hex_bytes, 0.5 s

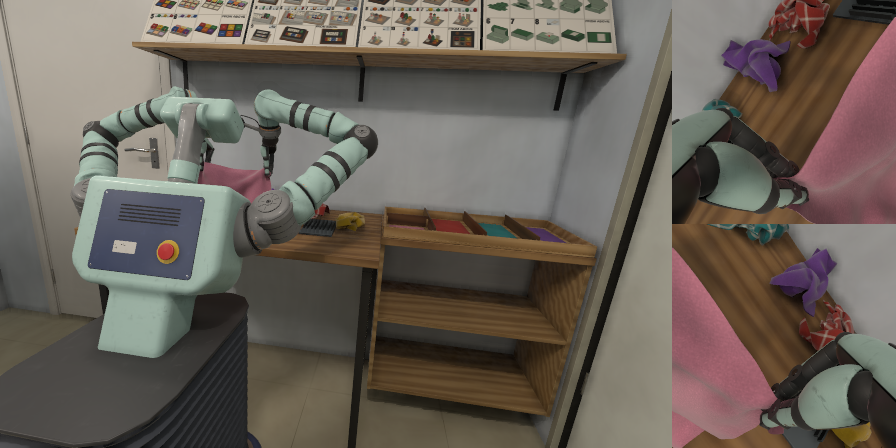R -208 132 1040, 1 98 -22, -3 22 98, 0, tips 12 35 106, 19 42 105, 4 42 107. L -420 135 1071, -7 98 -20, -32 -21 -92, 0, tips 12 -34 105, 18 -40 105, 6 -40 106. Base. Camera 1158, 2 27 96, 100 -6 0

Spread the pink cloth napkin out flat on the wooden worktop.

7A1AB1A1A8D2825879FEB80080080080080080080080080078B554A2671282B793FFF800800800800800800800800800800800800
